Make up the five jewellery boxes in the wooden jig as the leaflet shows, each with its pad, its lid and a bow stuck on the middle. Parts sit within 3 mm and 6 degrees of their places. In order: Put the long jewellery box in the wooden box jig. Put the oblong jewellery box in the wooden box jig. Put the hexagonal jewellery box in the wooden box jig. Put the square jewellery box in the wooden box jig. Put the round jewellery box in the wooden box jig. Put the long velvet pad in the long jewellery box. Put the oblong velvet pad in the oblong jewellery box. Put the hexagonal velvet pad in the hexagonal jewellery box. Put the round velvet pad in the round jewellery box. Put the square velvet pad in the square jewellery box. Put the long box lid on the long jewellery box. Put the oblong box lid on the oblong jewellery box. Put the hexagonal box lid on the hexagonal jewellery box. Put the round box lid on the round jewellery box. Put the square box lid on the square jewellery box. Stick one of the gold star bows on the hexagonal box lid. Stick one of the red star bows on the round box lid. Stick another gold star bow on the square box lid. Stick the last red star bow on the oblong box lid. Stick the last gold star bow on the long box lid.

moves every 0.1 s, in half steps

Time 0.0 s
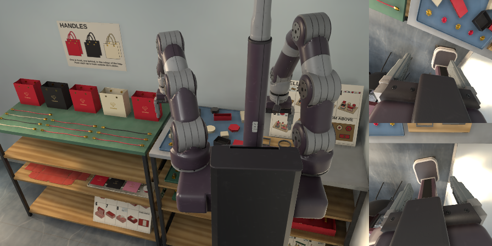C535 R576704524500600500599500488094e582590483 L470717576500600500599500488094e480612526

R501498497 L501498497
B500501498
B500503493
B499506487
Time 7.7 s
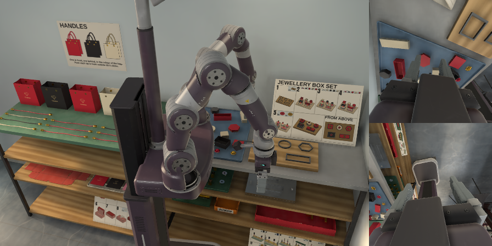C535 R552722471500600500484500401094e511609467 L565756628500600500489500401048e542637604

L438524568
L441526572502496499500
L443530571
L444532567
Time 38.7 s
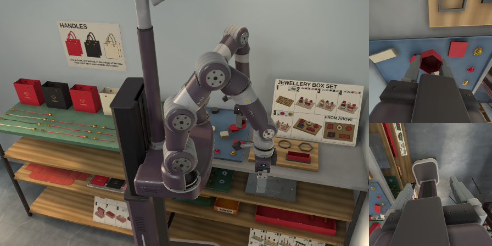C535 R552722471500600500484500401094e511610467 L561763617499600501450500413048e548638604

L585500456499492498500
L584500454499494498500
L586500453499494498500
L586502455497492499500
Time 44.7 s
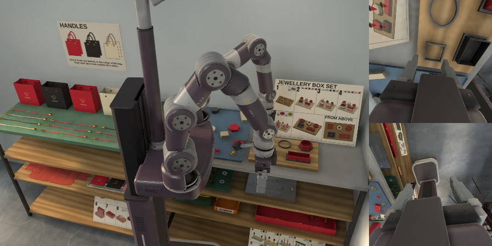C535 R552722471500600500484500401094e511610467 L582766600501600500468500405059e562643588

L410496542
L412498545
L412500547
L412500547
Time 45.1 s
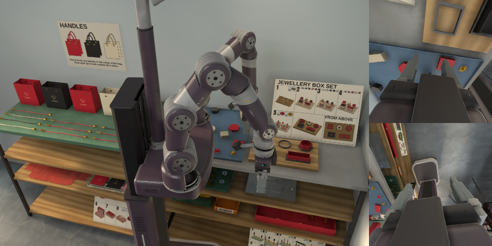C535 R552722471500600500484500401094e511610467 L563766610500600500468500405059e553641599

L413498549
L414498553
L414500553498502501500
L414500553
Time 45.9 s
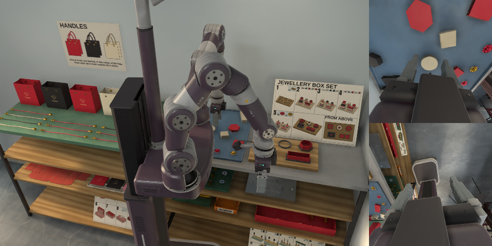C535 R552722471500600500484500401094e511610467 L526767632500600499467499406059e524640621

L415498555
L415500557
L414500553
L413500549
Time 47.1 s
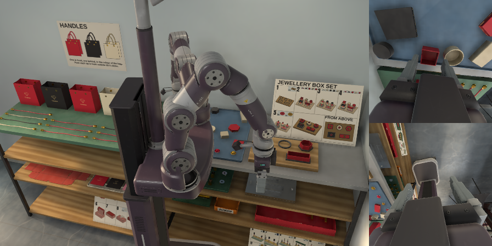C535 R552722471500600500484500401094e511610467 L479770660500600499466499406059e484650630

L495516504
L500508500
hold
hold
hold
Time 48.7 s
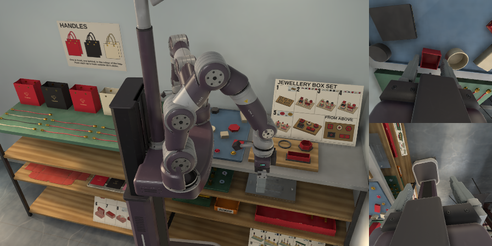C535 R552722471500600500484500401094e511610467 L478775660500600500466500406055e484654631

L500512500503500501500
L499510498503500501503
L501508497
L501504497500500500496
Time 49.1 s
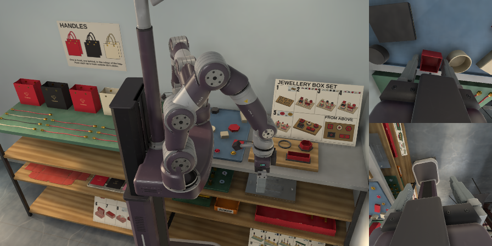C535 R552722471500600500484500401094e511610467 L478778660500600501466500406058e484657632

hold
hold
hold
hold
L500498500500500500496
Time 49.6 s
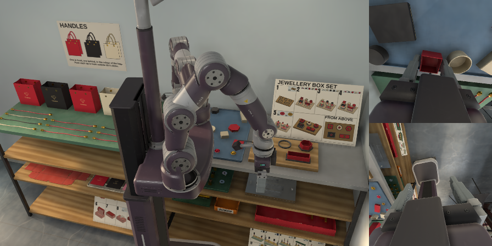C535 R552722471500600500484500401094e511610467 L479778660500600500466500406054e484657632

hold
L499498498500500500496
hold
L499498498500500500496
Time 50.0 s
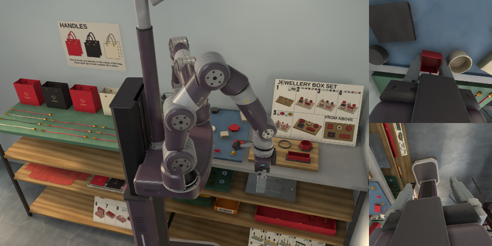C535 R552722471500600500484500401094e511610467 L478778660500600500466500406046e484657632

hold
L501498497500500500496
hold
L499498498500500500505
hold
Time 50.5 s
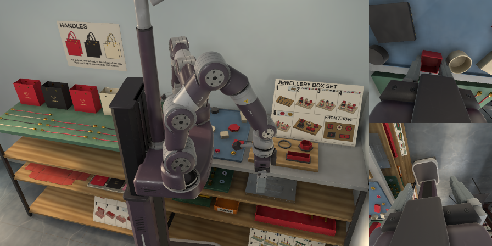C535 R552722471500600500484500401094e511610467 L478778660500600500466500406045e484657632

hold
L502490499
L502480499
L501466497
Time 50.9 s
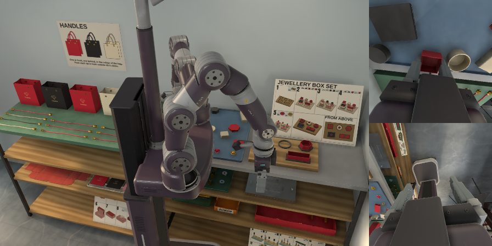C535 R552722471500600500484500401094e511610467 L479775661500600500466500406045e484655632

L504454494
L517444488
L535444478500500500500
L558462464
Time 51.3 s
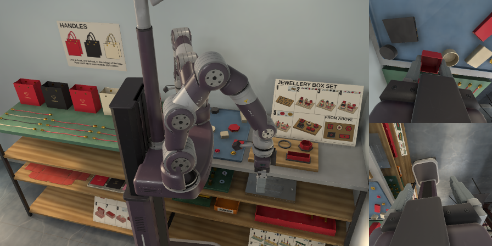C535 R552722471500600500484500401094e511610467 L484764657499600501466501406045e487645628

L575484453
L583494446
L585498443499498498500
L585498445
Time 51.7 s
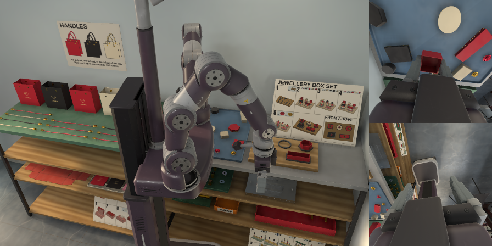C535 R552722471500600500484500401094e511610467 L500763647499600501467500406045e500639625

L586498447
L586498447
L586498447
L586498447
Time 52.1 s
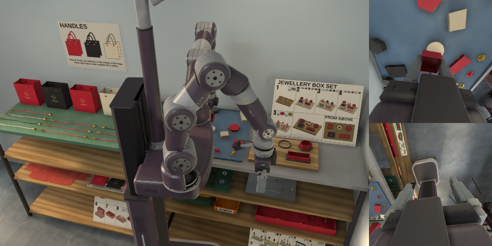C535 R552722471500600500484500401094e511610467 L521763635499600501467500406045e515637621

L583500446499498498500
L583500446
L583498446
L584498448
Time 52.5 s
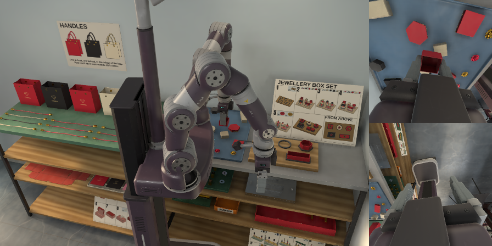C535 R552722471500600500484500401094e511610467 L539763624500600501468501405045e531637614

L584498448500498500500
L583498446
L583498446
L583500444
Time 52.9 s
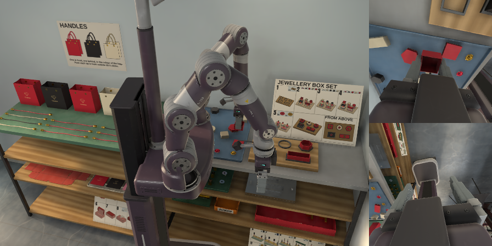C535 R552722471500600500484500401094e511610467 L558763612499600501468501405045e545637603

L583502446
L583502446
L582500448497498499500
L577504452
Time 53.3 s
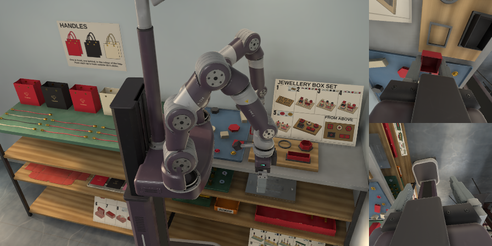C535 R552722471500600500484500401094e511610467 L576763601499600500469500405045e556639591

L568512457
L551524469
L532532481
L513528489
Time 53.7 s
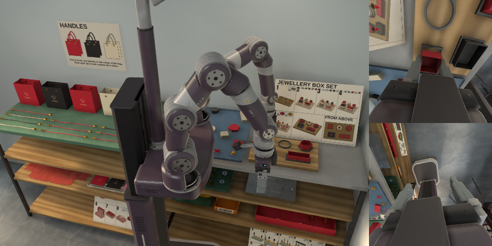C535 R552722471500600500484500401094e510610467 L586769596499600500469500405045e563645586

L503518495
hold
hold
hold
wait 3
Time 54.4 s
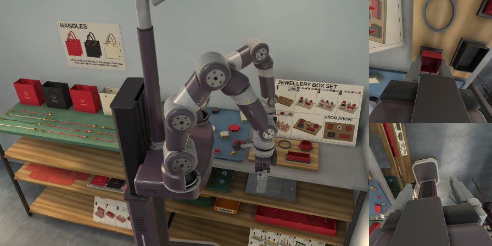C535 R552722471500600500484500401094e510610467 L586771595500600500469500405045e564648586

hold
L497500499
L496504499
L496506501
L496508501
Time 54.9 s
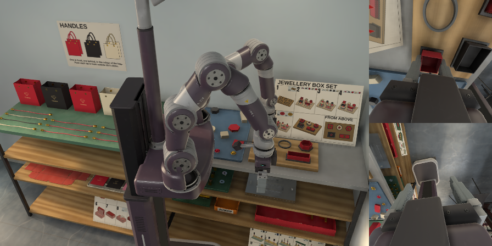C535 R552722471500600500484500401094e510610467 L586772596500600500469500405045e564648586

L496508499
L497508499
L497506499
L497504499
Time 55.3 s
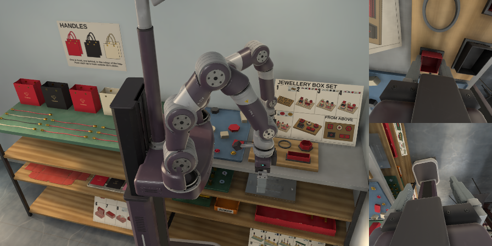C535 R552722471500600500484500401094e510610467 L585774596500600500469500405045e565650587

L497502499
hold
hold
L497502499502500499518
hold
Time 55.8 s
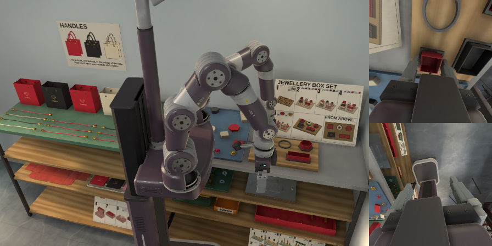C535 R552722471500600500484500401094e511610467 L585774596500600500469500405056e565651587

L497500499500500500500
hold
hold
hold
L499494498
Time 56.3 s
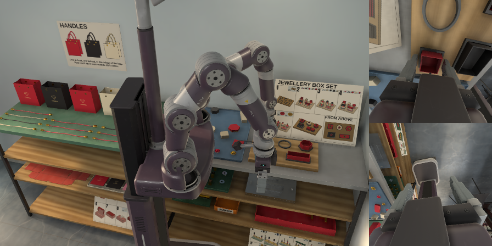C535 R552722471500600500484500401094e510610467 L585774596500600500469500405063e565651587

L499488498
L496476499
L490464503
L471464509
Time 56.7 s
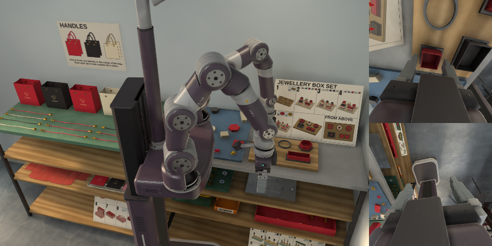C535 R552722471500600500484500401094e510610467 L585770596500600500470500405063e563646586

L445476520
L428488530
L415496536
L412500539
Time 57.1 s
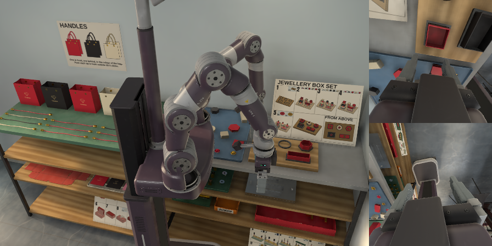C535 R552722471500600500484500401094e511610467 L570767602500600500469500405063e556641593

L412498541
L412498539
Re500498500 L412496539e433498540
L410496540
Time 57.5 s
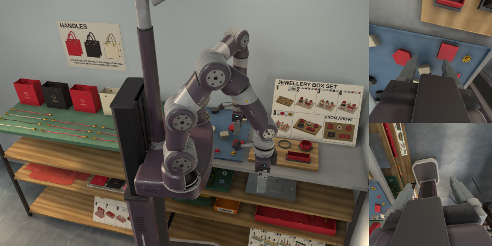C535 R552722471500600500484500401094e511609467 L551767611500600500469500405063e544640604

L410496540
L410496542
L409496542
L409494542
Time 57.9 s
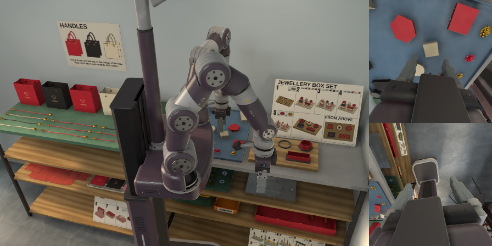C535 R552722471500600500484500401094e511610467 L531767619501600500469500405063e527640612

L412494545
L414494545
L412496545
L409496544
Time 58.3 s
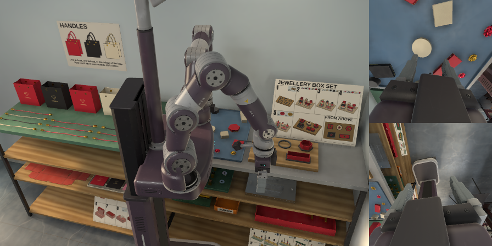C535 R552722471500600500484500401094e511610467 L511767628501600500469500405063e509640620

L410496542
L425496535
L451496524
L469496516
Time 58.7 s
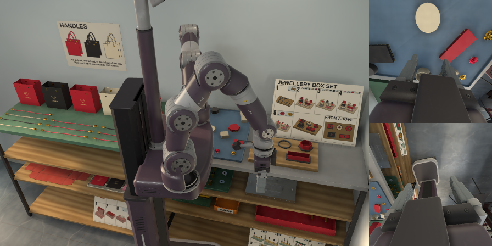C535 R552722471500600500484500401094e511610467 L496767634500600500469500405063e496640625

L476498512
L475498512
L475496514
L475494514
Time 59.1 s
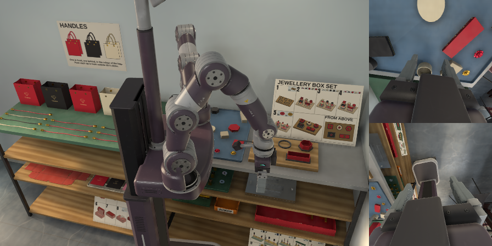C535 R552722471500600500484500401094e511610467 L491767637499600501469501405063e492641626

Re498500501 L473496515e475500502
L455500525
L438504529
L442510523
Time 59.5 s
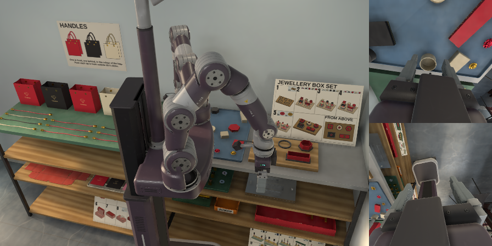C535 R552722471500600500484500401094e510610467 L483767641500600500470500405063e484642626

L461520515
L480520509
L494516500
L499508498
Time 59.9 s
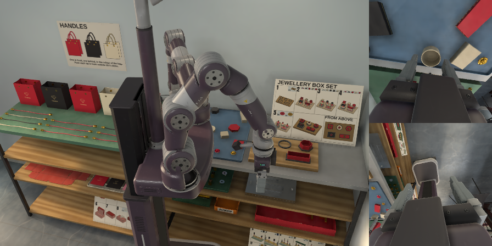C535 R552722471500600500484500401094e511610467 L475772644500600500469500405063e480647628

hold
hold
L501498497
hold
hold
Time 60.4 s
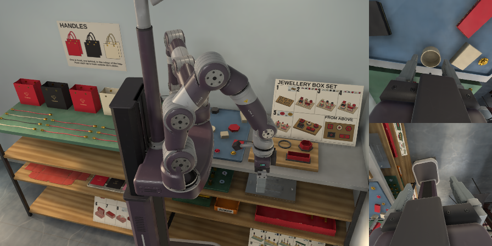C535 R552722471500600500484500401094e511610467 L475772644500600500470500405063e480647628

L503498497
hold
hold
hold
L499506498
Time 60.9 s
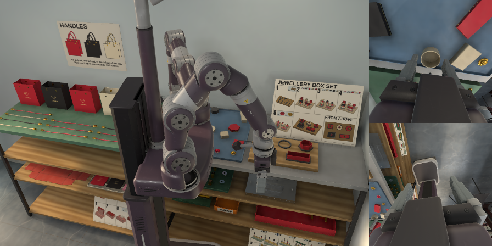C535 R552722471500600500484500401094e511610467 L476772644500600500469500405063e480647628

L499512498
L501514497
L501516497
L499516498
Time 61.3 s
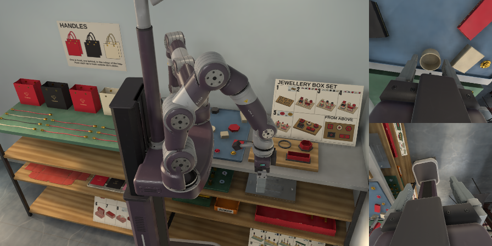C535 R552722471500600500484500401094e511610467 L476776644500600500469500405063e480650629

L499512498
L499506498
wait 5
L500498500
hold
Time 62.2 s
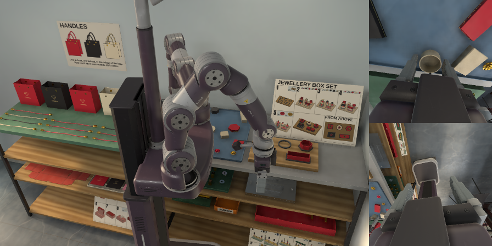C535 R552722471500600500484500401094e511610467 L476778644500600500469500405063e479652630

hold
hold
L499498498500500500496
hold
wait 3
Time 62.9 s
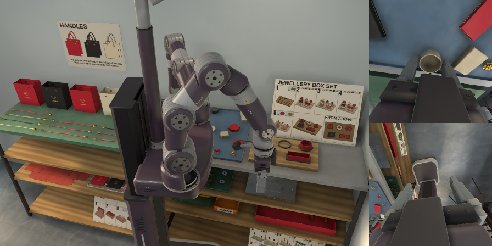C535 R552722471500600500484500401094e511610467 L475778644500600500469500405059e479652630

L501498497500500500496
L501498497500500500496
L499498498500500500496
L499498498500500500496
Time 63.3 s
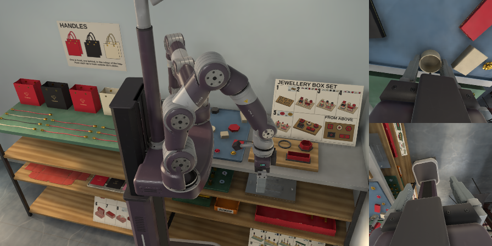C535 R552722471500600500484500401094e511610467 L475778644500600500469500405053e479652630

L499498498500500500496
hold
L502498499500500500496
hold
L499498498502500499505
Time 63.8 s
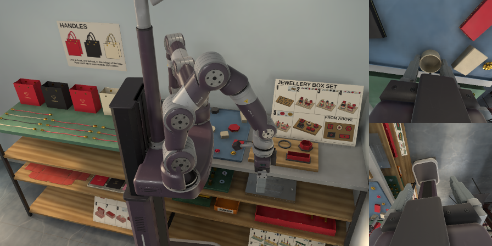C535 R552722471500600500484500401094e511610467 L476778644500600500469500405052e479652630

L499498498
L499498498500500500500
hold
hold
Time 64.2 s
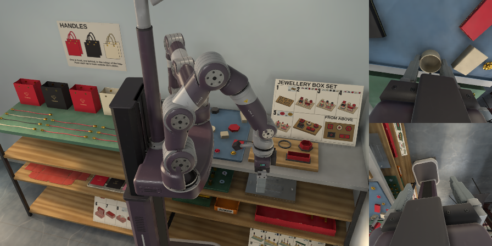C535 R552722471500600500484500401094e511610467 L475778644500600500469500405051e479652630

hold
L501492497
L502482499
L502466499
L503454497
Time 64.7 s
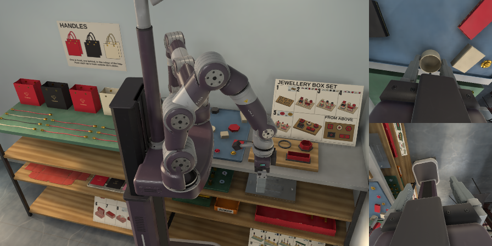C535 R552722471500600500484500401094e511610467 L476774644500600501469501405051e480648628

L515448489
L534448481
L560464472
L581484463
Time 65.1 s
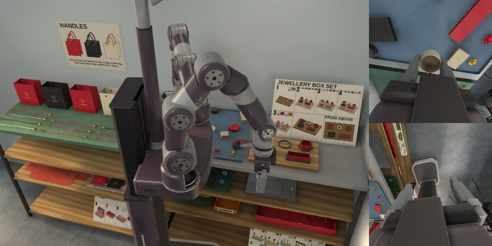C535 R552722471500600500484500401094e511610467 L483764640500600501470501405051e486639624

L590494460
L593498462
L593498464
L590498465
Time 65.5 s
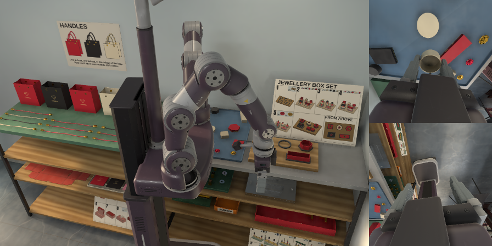C535 R552722471500600500484500401094e510610467 L503764632500600501470500405051e503637624

L590498467
L592500466
L589498463
L588496461
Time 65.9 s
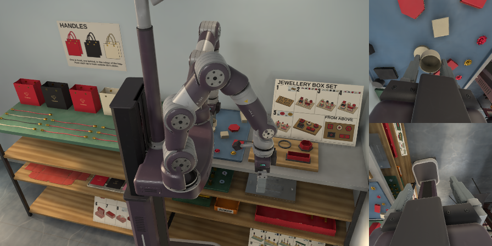C535 R552722471500600500484500401094e510610467 L523764625499600501470500405051e522637620

L590496458
L591496458
L592498460
L591500464
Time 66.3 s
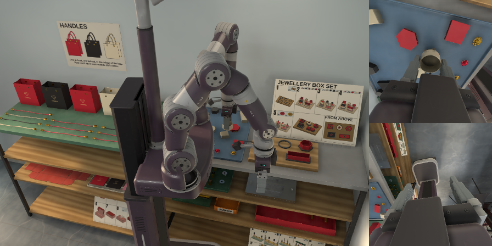C535 R552722471500600500484500401094e510610467 L543763616500600501470500405051e539637610

L590498465
L590492467
L590494465
L588498461
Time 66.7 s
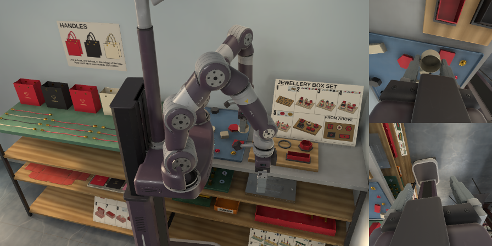C535 R552722471500600500484500401094e510610467 L562763608499600500469500405051e551637599

L590498458
L590496458
L589498457
L589500457
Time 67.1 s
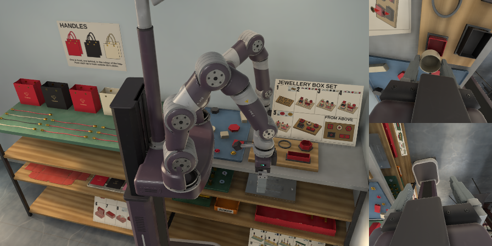C535 R552722471500600500484500401094e510610467 L582763599499600501469500405051e560640588

L589500457
L587500457
L583504463
L572510470
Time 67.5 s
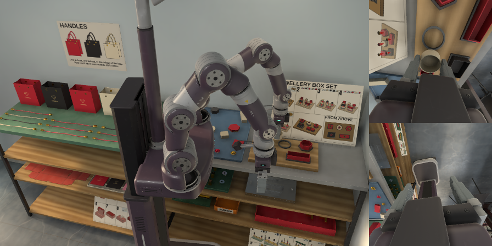C535 R552722471500600500484500401094e510610467 L601764591499600501469500405051e567646579

L550522480
L528530489
L513526496
L502518499499500498500
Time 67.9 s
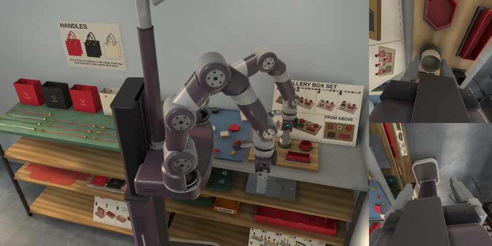C535 R552722471500600500484500401094e510610467 L609769588500600500469500405051e571654577

L497510499
hold
hold
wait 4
L496496499
